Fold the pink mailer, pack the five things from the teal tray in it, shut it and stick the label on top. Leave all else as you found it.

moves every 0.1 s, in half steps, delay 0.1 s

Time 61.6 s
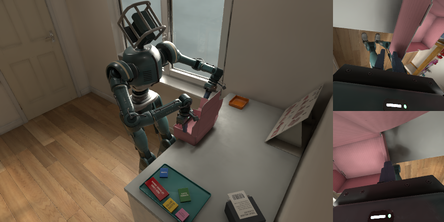C536 R524711485501600500438500422000e455668458 L561706558459586471446451432025e560675645

L458482447509508511526
L468492459512508508500
L475500464512506505519
L475508464512506505500
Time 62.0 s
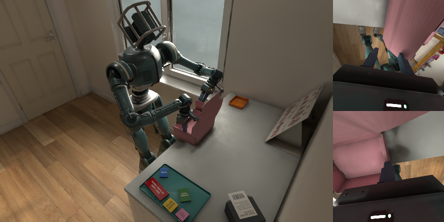C536 R524711485501600500438501422000e455669458 L553702548452585480445453431060e564679630

L472520461512506505500e509502448
L471534459512506505500e507500452
L474546462513504503500
L480556470514504498500
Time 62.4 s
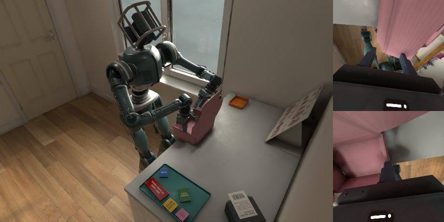C536 R524711485501600500438500422000e455668458 L547708540448585491443458429066e565681616

L489560481519502495490
L497558490522502489500
L503554497526502484482e503494463
L505550503529500481500e507488468
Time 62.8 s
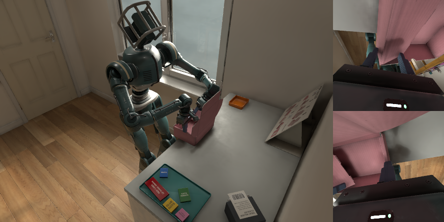C536 R524711485501600500438500422000e455668458 L546718538453588503440471425053e564682610

L507544505526500481490e509484474
L508536509521500485481e512480483
L510524512517500489469e514478488
L511512509514500491500e511480488
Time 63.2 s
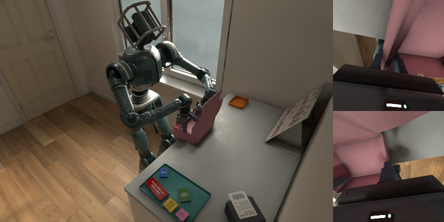C536 R524711485501600500438501422000e455668458 L547725540466592520438493422026e567678604

L508506506512500495500e507486489
L507508505
L502514499
L500526497e502498499
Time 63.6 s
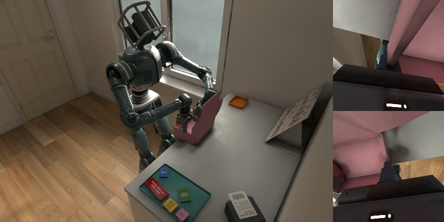C536 R524711485501600500438501422000e455668458 L549725541469592526437501422009e569675602

L500538497
L500546497
L499546498
hold
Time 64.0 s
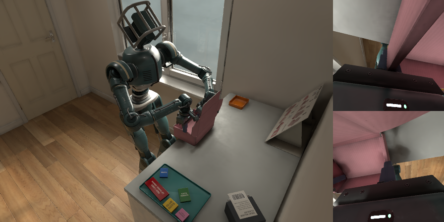C536 R524711485501600500438501422000e455668458 L549728541471592525437501422010e569674601

L496538501
hold
hold
R499498498 L494516502
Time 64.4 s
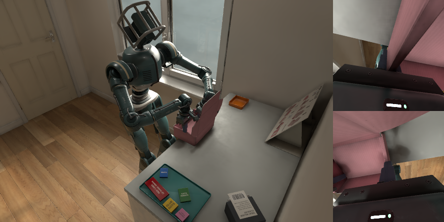C536 R524711485502600500438501422000e455669458 L550729541473594523437501423009e569674602

R495472497501500504540 L496502501
R477450485501500502540e482458476 L505500491
R453442472500500500540e456446463 L518500477506500510500
R435454463500500500540e437444462 L525504471
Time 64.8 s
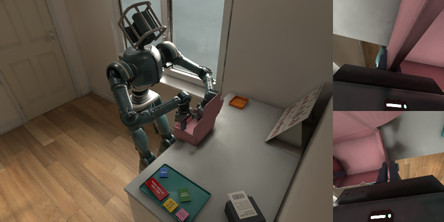C536 R520704483500600500438500422012e454665456 L551728539471593524438501422009e569674601

R431468461501500502540e426456468 L528506468504502507500
R430480460501500502540e420470476 L531506469
R428490461500500500535 L530508470504502505500
R424494459 L530508470504504505500
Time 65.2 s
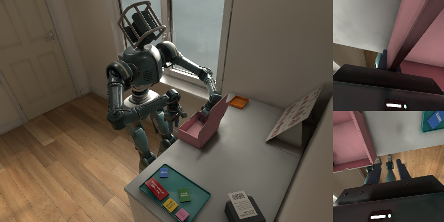C536 R506697475500600500438500422048e439656449 L557728532470592524437500422009e568672594

R428496461 L527508473
R457500476 L516508484
R488502492 L506508498
hold
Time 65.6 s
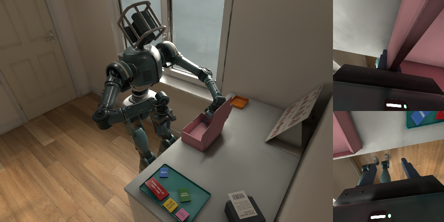C536 R493696469501600500438500422070e423653448 L561728527471592525436501423009e567671587

hold
hold
B502496500
B506490500
R500502497 B512483499
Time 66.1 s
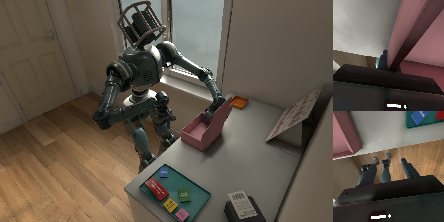C536 R494696469500600500438500422070e423653447 L561728527471592525436501424009e567671586

B516477499
L497506500 B519472499
B521468499
B523466498
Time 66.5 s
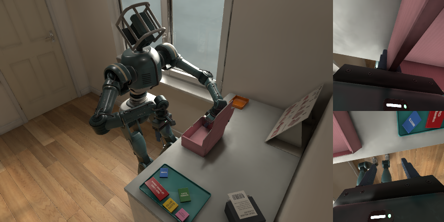C536 R492696456500600500438500422070e421653432 L560728513471592525436501423009e565671571

B523465498
B522467499
B520469499
B518473499
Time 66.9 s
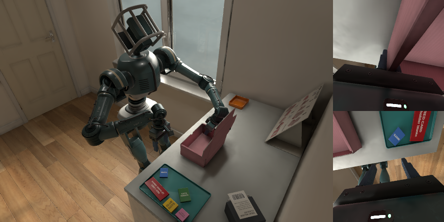C536 R490696440500600500437500422070e419653419 L558728497471592525436501423009e564670557

B515479499
B510485499
B505492499
hold
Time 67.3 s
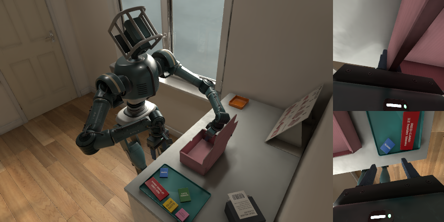C536 R488696428500600500437500422070e417653408 L557728485471592525435501424009e563670546

hold
hold
hold
hold
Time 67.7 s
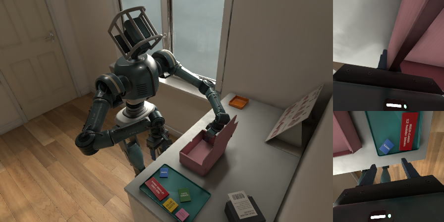C536 R488696428500600500437500422070e417653407 L557728485471593525435500424009e562670545

R491528465500508500504 L501510502502500499519
R483558431500516500500 L501520502503500497500
R478572413501520502500 L503526503509500498500
R480570415501520502500 L504532507512500498500
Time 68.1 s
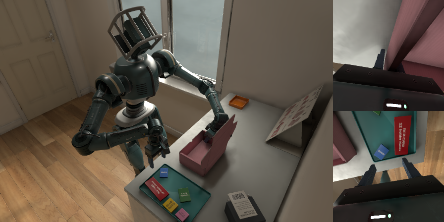C536 R485704418500600500431500427074e412654408 L557729484475594525435503424025e562671545

R483562425500518500500 L503530510514500498500
R488552437498514501500 L502528512517500501500
R494530463
R501512486500502500500 L497520508
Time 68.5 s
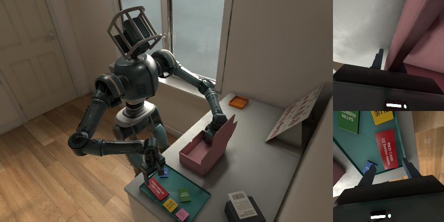C536 R481716404500600500423500436074e408656409 L558730485482594527436509424028e562670544

L493498504504502517500
L490474498497502524500
L501446489496502520500
L511424485499500508505e514456485
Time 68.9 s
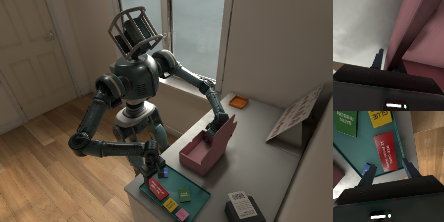C536 R482716403500600500423500436074e407656409 L557726484474593525435502424028e563670545

L502418493e523438493
L485422510501502502497e527440513
L455444531491510502500e528462545
L435466547481520503500e524486569
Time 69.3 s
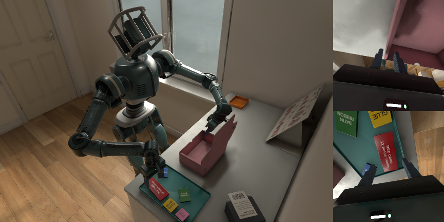C536 R482716403500600500423500436074e407656409 L554709485473593523433499426030e568658547

L433474557470530502500
L447468561462538501500
L475450560459544501500
L507436554459544501500
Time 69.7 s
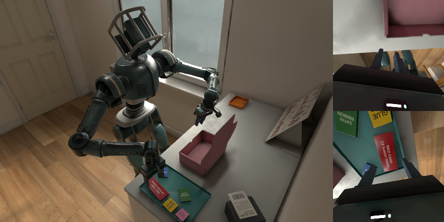C536 R482716403500600500423500436074e407656409 L544701498476597505416482449030e572657567

L532428546457544502500
L547426539457544502500
L557428530457544499500
L564434519457544499500
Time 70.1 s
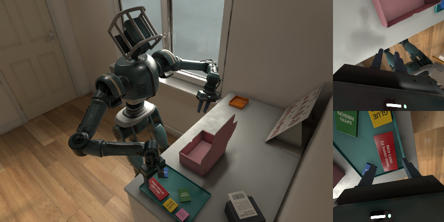C536 R482716403500600500423500436074e407656409 L552686506473595483405471486030e571651588

L575452496457544499500
L583470474457544499500
L583488455457544499500
L578502444457544499500e507518459
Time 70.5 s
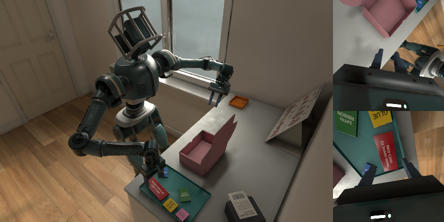C536 R482716403500600500423500436074e407656409 L567678503465587466407471521030e570651593

L576510438457544499500
L574510439459542498500
L565510447466532497500
L552508456476522497500
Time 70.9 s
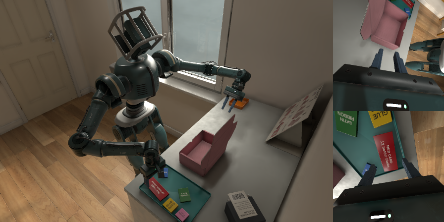C536 R482716403500600500423500436074e407656409 L585680490450573454421483559030e572656577

L530506474487512498500
hold
hold
hold
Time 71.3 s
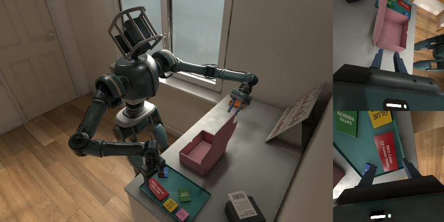C536 R482716403500600500423500436074e407656409 L588681486448571452424487564030e572656571

hold
hold
L498500501
R500498503
L498498501
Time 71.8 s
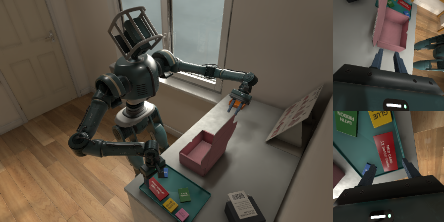C536 R482716403500600500423500436074e407656409 L588681487448571452424487564030e572656571

hold
hold
hold
R503534503500502500500
R505564506500504500500
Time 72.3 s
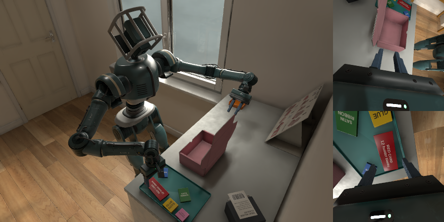C536 R482716403500600500423500436074e407656409 L588680487448571452424487564030e572656572

R505562506
R501542502
R500526500
R500518500499500498460
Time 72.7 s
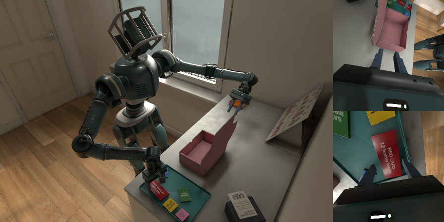C536 R482727404500600500422500438074e409661410 L588680487448571452424487564030e572656572

R499510498500500500460
R497504497500500500460
R497500497500500500460
R496498498500500500460
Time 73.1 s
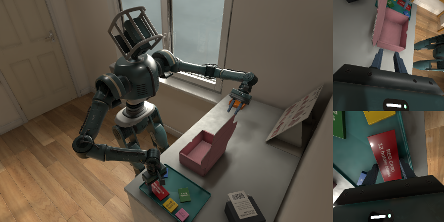C536 R482730404500600500422500438056e409661411 L588680487448571452424487564030e572656572

R499498498500500500490
R500500500500500500490
R501500502500500500490
hold
hold
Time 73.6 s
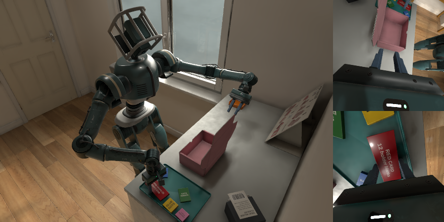C536 R482730404500600500422500438055e409661411 L588680487448571452424487564030e572656572

hold
R500476500
R504450502500504500500e499476493
R519430516500526500500
R539424533500550500500
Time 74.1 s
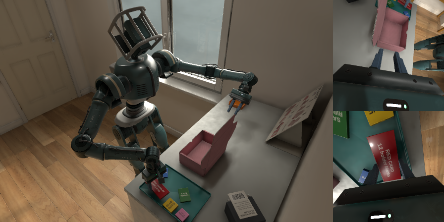C536 R483723404500600500420500440055e409658410 L588680487448571452424487564030e572656572

R558432550499560498500
R570444561497562500500
R574456565498562501500
R577462566500564500500
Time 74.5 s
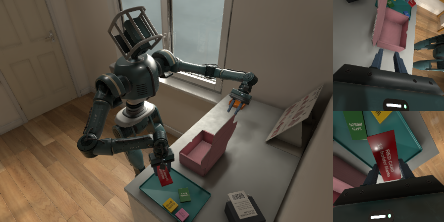C536 R493710414500600500403500474055e419659409 L588680487448571452424487564030e572656572

R581470567499564498500e593508510
R581480570499562498500
R581486570499562498500 L500500500
R583492569500562497500
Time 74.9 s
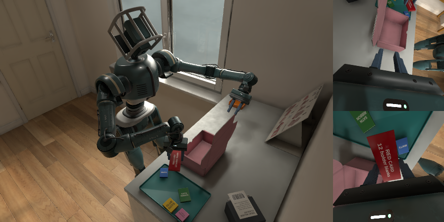C536 R510704428499600500402499520055e439661411 L588681487448571452424487564030e572656572

R584500570500562497500
R585506572499556498500
R584510570499534498500e587502552
R583512569e581494555
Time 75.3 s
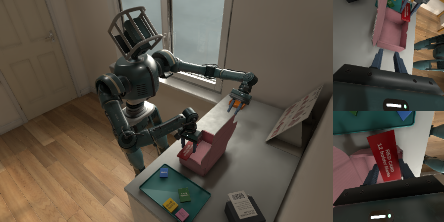C536 R530704445499600500422499563055e464664423 L588680487448571452424487564030e572656572

R572514560e568496552
R558514550e557498548
R532510528e532498528
R512504511
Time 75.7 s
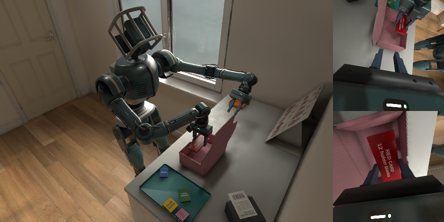C536 R544707457499600500424500564055e475663433 L588681487448571452424487564030e572656572

hold
hold
R499538498
R498576501500502500500
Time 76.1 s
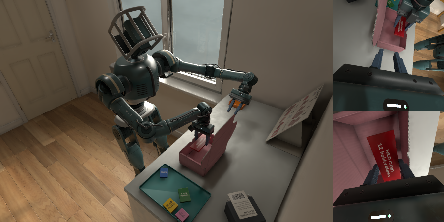C536 R545707458500600500423500564055e475663433 L588680487448571452424488564030e572656572

R498594501
R500586503
R500562500
R500536500
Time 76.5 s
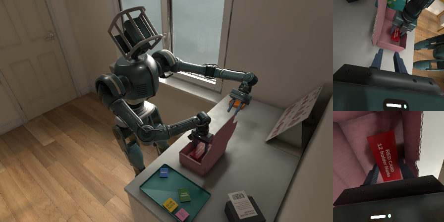C536 R545724458500600500424500565055e474671435 L588681487448571452424487564030e572656572

R501516502
R500510500500500500514
R500504500500500500512
hold
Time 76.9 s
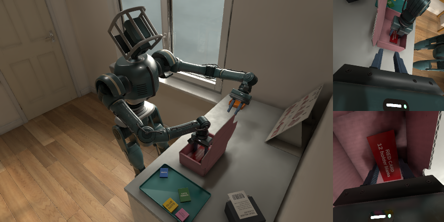C536 R545730458500600500424500565055e473673437 L588680487448571452424487564030e572656572

hold
R500500500
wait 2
R500474500e503484492
R499446498
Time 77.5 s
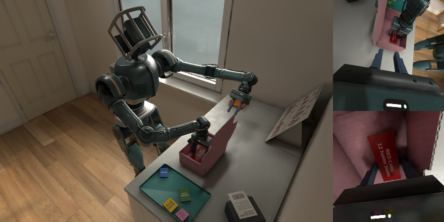C536 R545730458500600500424500565067e473673437 L588681487448571452424487564030e572656572

R491422487
R481410472500502500500
R466414450500508500500
R454430434501516502526e459470449
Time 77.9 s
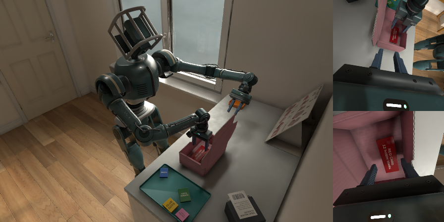C536 R541710452501600500426501567067e470666429 L588681487448571452424487564030e572656572

R448444424501524502500
R444450419500530500500
R441452419498532501500
R443454417500532503500
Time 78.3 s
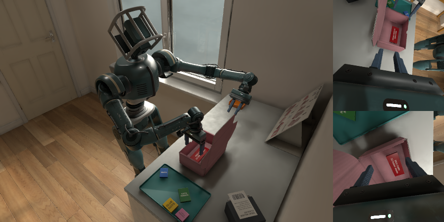C536 R531700438501600500438501579093e461663421 L588681487448571452424487564030e572656572

R447454414501532502500
R452460410500532500500e450474469
R467470402498532501500
R483480394498532501500
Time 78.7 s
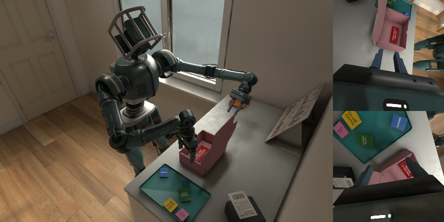C536 R520691419500600500459500591093e449659413 L588681487448571452424487564030e572656572

R501494394500532500500
R514508393500532500500
R515532403498524501500
R509556421498516501500
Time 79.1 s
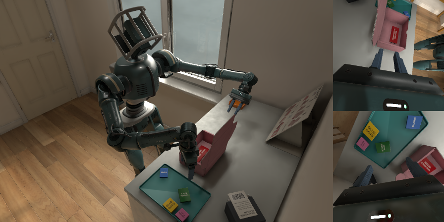C536 R520690396500600501481499598093e448654412 L588680487448571452424488564030e572656572

R495582460497508500500
R483598496e474540501
R479594515499500498500
R480576520
